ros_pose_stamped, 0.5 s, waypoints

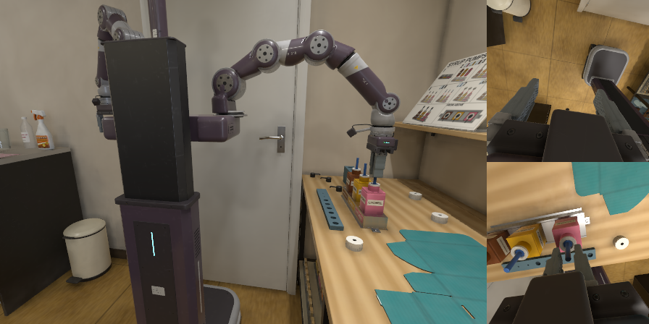R 35 -696 183, 0 0 -100, -100 0 0, 23. L 197 442 300, 0 0 -100, 0 -100 0, 94. Base. Camera -763 -400 394, 95 19 -23, 19 -98 -1
right_pose: {position: {x: 0.0350, y: -0.6963, z: 0.1831}, orientation: {x: -0.707, y: 0.707, z: 0.002, w: 0.002}}
right_gripper: {position: 0.0227}
left_pose: {position: {x: 0.1974, y: 0.4419, z: 0.2995}, orientation: {x: -1.000, y: 0.000, z: 0.000, w: 0.001}}
left_gripper: {position: 0.0940}
base: {forward: 0.0000, left: 0.0000, turn_left: 0.000}

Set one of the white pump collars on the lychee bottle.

right_pose: {position: {x: 0.0322, y: -0.6872, z: 0.2030}, orientation: {x: -0.717, y: 0.697, z: 0.001, w: 0.001}}
left_pose: {position: {x: 0.1974, y: 0.4418, z: 0.2995}, orientation: {x: -1.000, y: 0.000, z: 0.000, w: 0.000}}
base: {forward: 0.0000, left: 0.0001, turn_left: 0.000}
